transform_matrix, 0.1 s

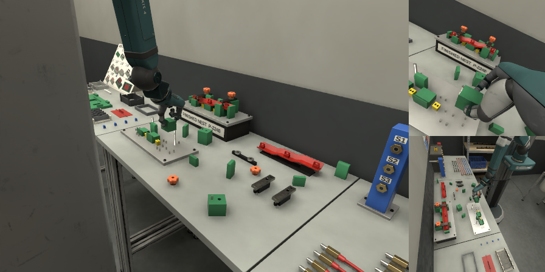R 310 -493 116, 34 -5 -94, 1 -100 5, 18, tips 15 24 124, 15 68 125, 7 45 63. Base. Camera -395 -44 445, 69 -59 -42, -64 -77 3
matrix: 0.940 0.008 0.341 0.310 0.025 -0.999 -0.046 -0.493 0.341 0.051 -0.939 0.116; gripper: 0.018; thumb: 0.015 0.024 0.124; index: 0.015 0.068 0.125; middle: 0.007 0.045 0.063
base: 0.000 0.000 0.000

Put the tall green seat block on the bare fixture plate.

matrix: 0.940 0.007 0.342 0.308 0.024 -0.999 -0.046 -0.492 0.341 0.051 -0.939 0.117; gripper: 0.003; thumb: 0.016 0.043 0.119; index: 0.018 0.050 0.120; middle: 0.007 0.045 0.062
base: 0.019 0.000 0.005
